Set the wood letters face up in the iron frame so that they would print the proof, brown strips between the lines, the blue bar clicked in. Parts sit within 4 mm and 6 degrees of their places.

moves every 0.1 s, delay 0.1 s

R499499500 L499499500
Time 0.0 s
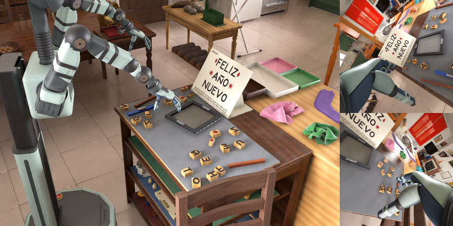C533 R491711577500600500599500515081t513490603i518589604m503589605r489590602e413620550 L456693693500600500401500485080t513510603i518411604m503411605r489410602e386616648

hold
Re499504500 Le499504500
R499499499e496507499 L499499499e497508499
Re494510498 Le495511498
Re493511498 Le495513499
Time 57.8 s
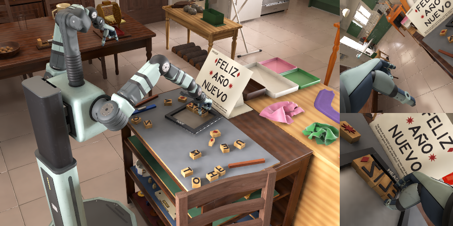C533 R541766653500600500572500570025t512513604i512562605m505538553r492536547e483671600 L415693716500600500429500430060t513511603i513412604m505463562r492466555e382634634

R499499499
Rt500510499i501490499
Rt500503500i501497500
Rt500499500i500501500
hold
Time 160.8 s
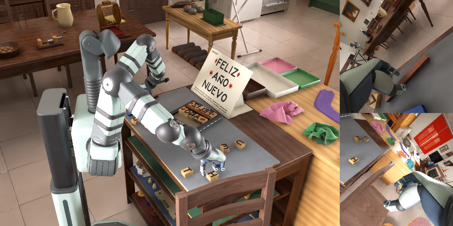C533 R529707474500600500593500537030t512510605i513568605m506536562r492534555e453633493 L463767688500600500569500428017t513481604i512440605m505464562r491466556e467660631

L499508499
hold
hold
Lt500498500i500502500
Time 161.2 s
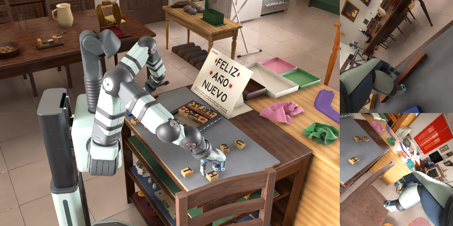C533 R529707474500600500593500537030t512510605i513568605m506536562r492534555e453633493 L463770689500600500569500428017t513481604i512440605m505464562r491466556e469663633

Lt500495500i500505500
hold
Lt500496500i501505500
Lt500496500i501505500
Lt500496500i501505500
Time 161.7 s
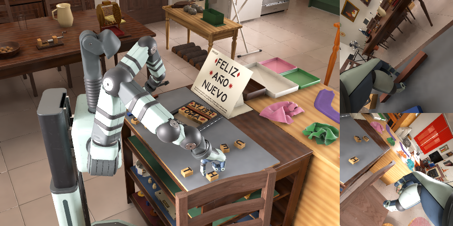C533 R529707474500600500593500537030t512510605i513568605m506536562r492534555e453633493 L463770689500600500569500428010t513477604i513445605m505464562r491466556e469663633

Lt500496500i500505500
Lt500496500
Lt500497499i500504499
Lt500493498i501508497m500500498r500500498
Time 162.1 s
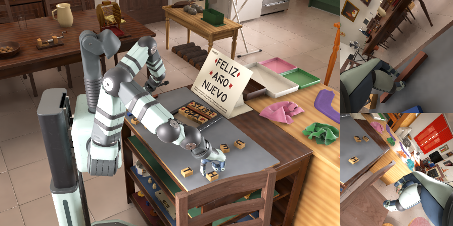C533 R529707474500600500593500537030t512510605i513568605m506536562r492534555e453633493 L463770689500600500569500428005t513474605i513449606m505463562r491466556e469663633

Lt501491497i502510496m500500497
Lr500500497
Lt501489497i502510497m500500497
Lr500500498
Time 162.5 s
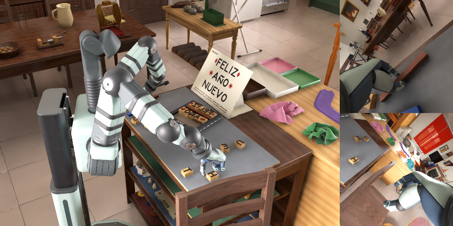C533 R529707474500600500593500537030t512510605i513568605m506536562r492534555e453633493 L463770688500600500569500428004t513473604i514451605m505463560r491466553e469663633

Lm500500497r500500498
L499497499
L499488499m500500497r500500498
L500477499
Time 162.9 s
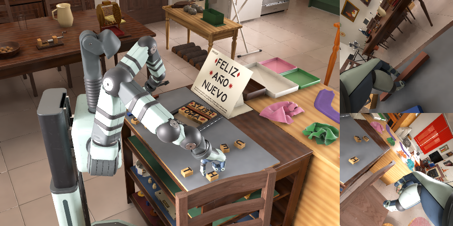C533 R529707474500600500593500537030t512510605i513568605m506536562r492534555e453633493 L463769688500600500569500428004t513473604i514450606m505463556r491466551e469663633

L504468496500503500500m500500498r500499498
L509465490500508500500
L518469481500515500500m500499498r500499498
L526476473500522500500
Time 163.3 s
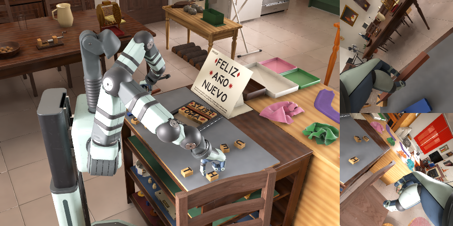C533 R529707474500600500593500537030t512510605i513568605m506536562r492534555e453633493 L465756686500600500563500423004t513473604i514450606m505463554r491465549e465655627

L535487466500529500500
L541496462500534500500
L542501459500536500500r500499499
L542501458500537500500
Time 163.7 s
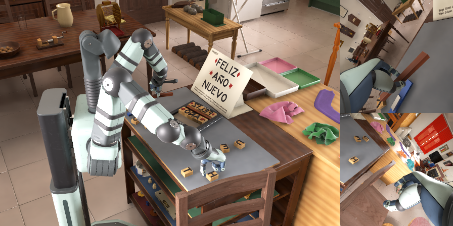C533 R529707474500600500593500537030t512510605i513568605m506536562r492534555e453633493 L481752671499600500524500403004t513473604i514450606m505462553r491465547e465647614

L541499457500537499500
L541498458500536499500
L541498459499536500500
L542499461499536500500
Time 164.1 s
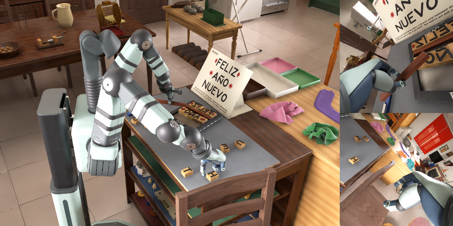C533 R529707474500600500593500537030t512510605i513568605m506536562r492534555e453633493 L496752656500600501477501403004t513473604i514450606m505462553r491464547e465645604

L537501466500532499500
L529505472500526499500
L519510480499518500500
L511513489499511500500
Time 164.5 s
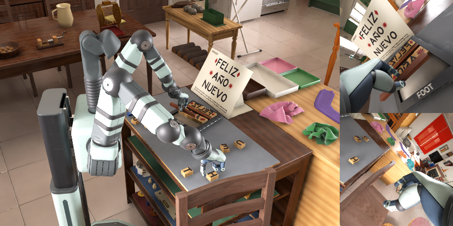C533 R529707474500600500593500537030t512510605i513568605m506536562r492534555e453633493 L513754640500600501433500426004t513473604i514450606m505462553r491464547e465644602

L505514495
L501512499500502499500
L499508501
L499504501t503490497
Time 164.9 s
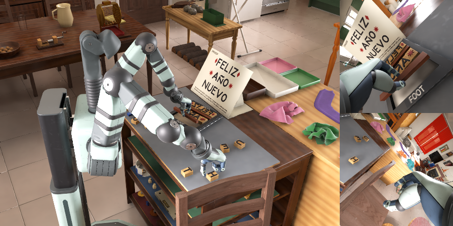C533 R529707474500600500593500537030t512510605i513568605m506536562r492534555e453633493 L516759638500600500428500431004t513473604i514450606m505462553r491464547e469648604

hold
hold
hold
hold
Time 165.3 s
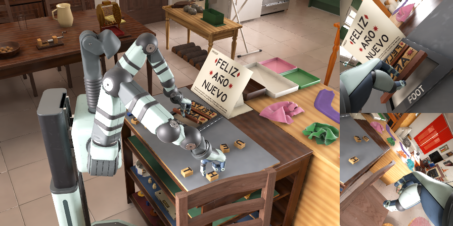C533 R529707474500600500593500537030t512510605i513568605m506536562r492534555e453633493 L516760638500600500428500431004t514473604i514450606m505462553r491464547e470649605

hold
L498499500
Lt500490497
hold
hold
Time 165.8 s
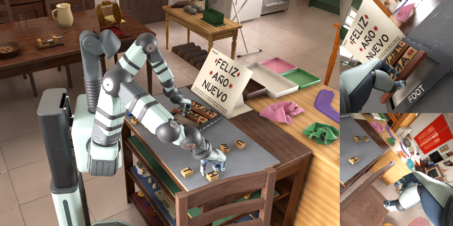C533 R529707474500600500593500537030t512510605i513568605m506536562r492534555e453633493 L515760638500600500428500431004t514473604i514450606m505462553r491464547e470649605

L500505502502501502500
L500510504504503505500
L500513504504502505500
L500511502503501502500
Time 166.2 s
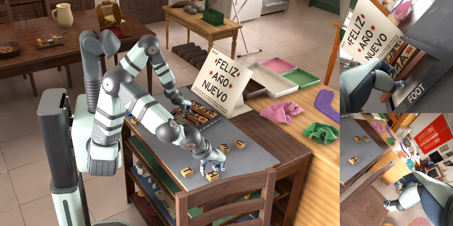C533 R529707474500600500593500537030t512510605i513568605m506536562r492534555e453633493 L515763639496600504426499433004t514473604i514450606m505462553r491464547e473651604

L501507499
L502502497
L501502498499500499500
L499505500497500498500
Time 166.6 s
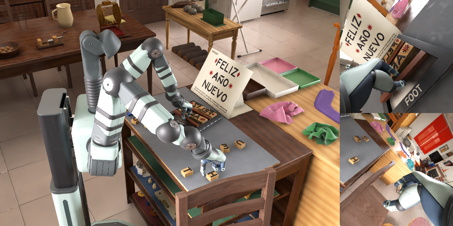C533 R529707474500600500593500537030t512510605i513568605m506536562r492534555e453633493 L516765639495600505426500433004t514473604i514450606m505462553r491464547e476653603

L498507501497500497500
L498506501498500497500
L497505501
L498504501499500500500
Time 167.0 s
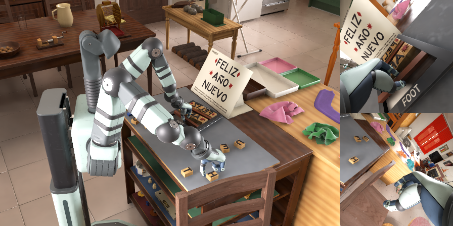C533 R529707473500600500593500537030t512510605i513568605m506536562r492534555e453633493 L516767639499600502426501433004t514473604i514451605m505462553r491464547e476655607

hold
hold
L499497500
L499491500
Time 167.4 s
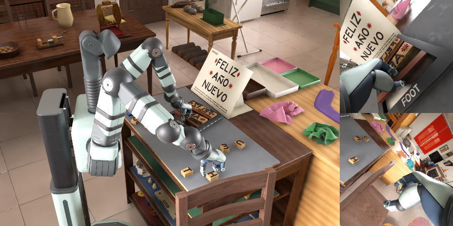C533 R529707473500600500593500537030t512510605i513568605m506536562r492534555e453633493 L516768639499600501426500433004t514473604i514451605m505462553r491464547e476655607

L499484499
L498481498
L498483499
L499487500
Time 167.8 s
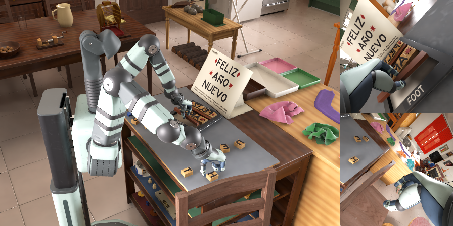C533 R529707474500600500593500537030t512510605i513568605m506536562r492534555e453633493 L516762639499600501426500433004t514473604i514450606m505462553r491464547e472651606

hold
hold
L499499500
hold
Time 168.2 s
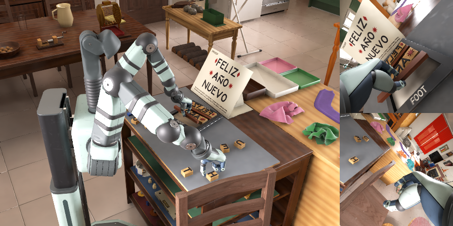C533 R529707474500600500593500537030t512510605i513568605m506536562r492534555e453633493 L516759639498600501426500433004t514473604i514450606m505462553r491464547e470649605

hold
hold
L499507501499497499500
L498515503499495498500
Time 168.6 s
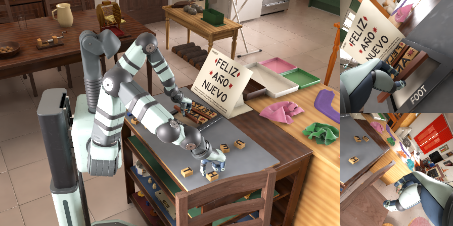C533 R529707474500600500593500537030t512510605i513568605m506536562r492534555e453633493 L516759639499600501426500433004t514473604i514450606m505462553r491464547e470649605

L498517503
L499513501501499500500
L501507498
L502503496
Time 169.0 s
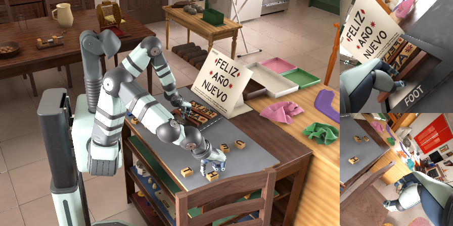C533 R529707474500600500593500537030t512510605i513568605m506536562r492534555e453633493 L516766640500600501429500430004t514473604i514450606m505462553r491464547e474653607

hold
L500501499
L499502500498500498500
L498504500497500497500
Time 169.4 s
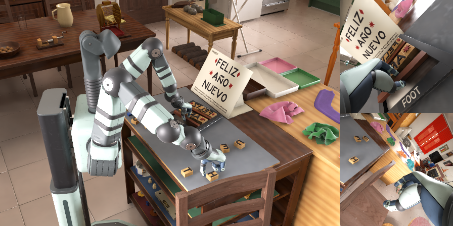C533 R529707474500600500593500537030t512510605i513568605m506536562r492534555e453633493 L517767639499600501429501430004t513473604i514450606m505462553r491464547e476654606

L498503501497500497500
L498503501498500497500
L498501501499500498500
hold
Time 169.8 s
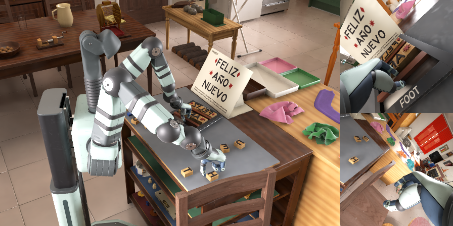C533 R529707474500600500593500537030t512510605i513568605m506536562r492534555e453633493 L516768639504600497429501430004t513473604i514450606m505462553r491464547e475655610

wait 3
Lt500495499i500505499
Lt499500500i500501500
Lt500501500i500499500
hold
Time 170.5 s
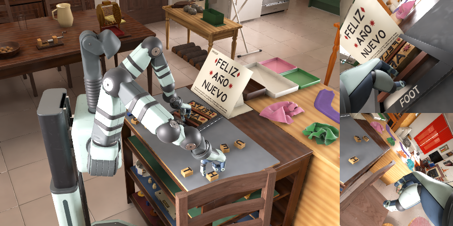C533 R529707474500600500593500537030t512510605i513568605m506536562r492534555e453633493 L516768639504600497429501430005t513474605i514450606m505462553r491464547e475655610

Lt500500499i500499500
Lt500501500i500498500
Lt500504500i499495500
Lt500504500i499494500
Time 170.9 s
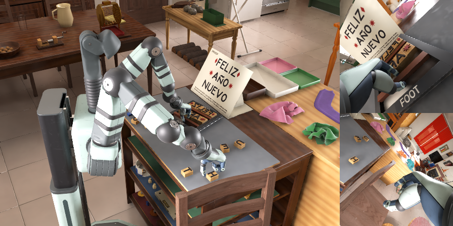C533 R529707474500600500593500537030t512510605i513568605m506536562r492534555e453633493 L516768639504600497429501430007t513476604i514449606m505462553r491464547e475655610

Lt500504500i499494500
Li500496500
L499494499501500501500t500501500
L500485498502500503500
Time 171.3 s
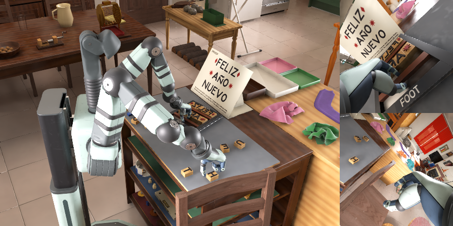C533 R529707474500600500593500537030t512510605i513568605m506536562r492534555e453633493 L516768639504600497429501430013t513479604i513444605m505462553r491464547e475655610

L500481497503509504500t500499500m500501503r500501503
L498485497502526502500t500498500i500501500m500501506r500502505
L496493497500540501500m500502506r500502506e479495532
L496497498500547500500i499501500m500500505r500501505e481502537
